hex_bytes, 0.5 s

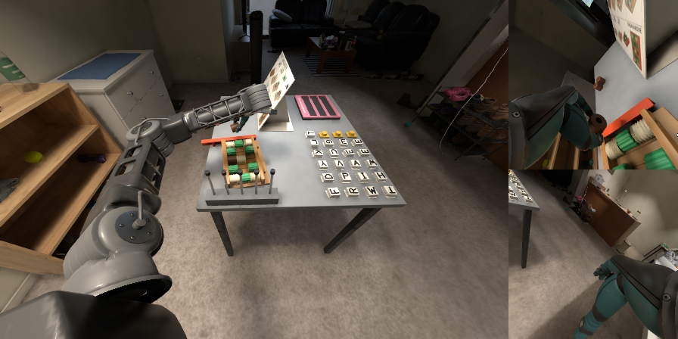R 409 394 -280, 0 100 0, 89 0 45, 96, tips 15 -12 123, 21 106 124, 4 106 125, -13 107 122. L -79 436 636, -38 92 -1, 30 12 -95, 18, tips 15 -25 124, 15 -70 125, 6 -45 63, -10 -43 56. Base. Head 63 49. Camera 556, 0 75 66, 100 0 0

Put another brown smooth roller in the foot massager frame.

8008008008008008000008008008008008008008008008008008008008218D27DA7EF6DA8DBFA0800800800800800800800800800800800800800800800800800
